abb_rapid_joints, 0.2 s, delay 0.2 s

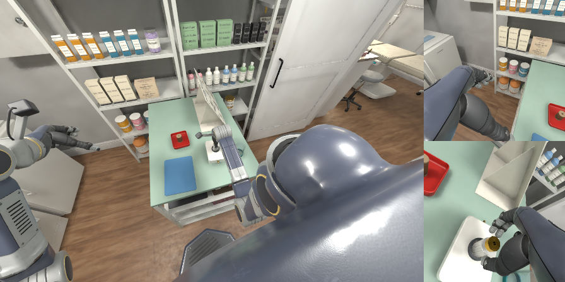R joints 21 10 -2 95 -8 -69 14, 484 -359 110, -1 0 -100, 85 -53 -1, 42, tips 15 18 125, 24 75 125, 7 75 125, -10 40 65, -22 39 60. L joints 21 48 -30 108 26 -95 59, 559 114 411, 24 -54 -81, -94 -35 -4, 96, tips 15 12 123, 21 -106 124, 4 -106 125, -13 -107 122, -28 -104 102. Torso joints 765. Base. Head -36 52. Camera 94 -45 759, 50 -37 -79, -59 -81 0
T_ROB_R: MoveAbsJ [20.8,9.6,-2.2,94.7,-8.2,-68.6,13.7], vmax, fine, tool0;
T_ROB_R: g_MoveTo 42.3;
T_ROB_R: Set_thumb [15.4,17.9,124.7];
T_ROB_R: Set_index [23.7,75.4,124.9];
T_ROB_R: Set_middle [6.7,74.9,125.0];
T_ROB_R: Set_ring [-9.9,40.2,64.7];
T_ROB_R: Set_little [-21.7,39.0,59.8];
T_ROB_L: MoveAbsJ [21.2,48.1,-29.7,107.9,25.9,-95.0,58.7], vmax, fine, tool0;
T_ROB_L: g_MoveTo 96.0;
T_ROB_L: Set_thumb [15.0,12.0,123.1];
T_ROB_L: Set_index [21.1,-105.6,124.2];
T_ROB_L: Set_middle [4.0,-106.2,125.3];
T_ROB_L: Set_ring [-12.6,-106.9,121.5];
T_ROB_L: Set_little [-28.2,-104.4,102.2];
Set_torso [764.9];
Set_base [0.0,0.0,0.0];
Set_head [-36.3,51.7];

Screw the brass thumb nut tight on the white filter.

T_ROB_R: MoveAbsJ [43.7,17.2,-13.1,85.7,30.6,-76.7,-46.8], vmax, fine, tool0;
T_ROB_R: g_MoveTo 42.2;
T_ROB_R: Set_thumb [15.9,17.5,124.7];
T_ROB_R: Set_ring [-9.9,40.2,65.4];
T_ROB_R: Set_little [-21.4,39.1,59.9];
T_ROB_L: MoveAbsJ [21.3,48.0,-29.7,107.9,25.8,-94.9,58.7], vmax, fine, tool0;
Set_base [0.1,-0.1,0.0];
Set_head [-36.3,51.6];
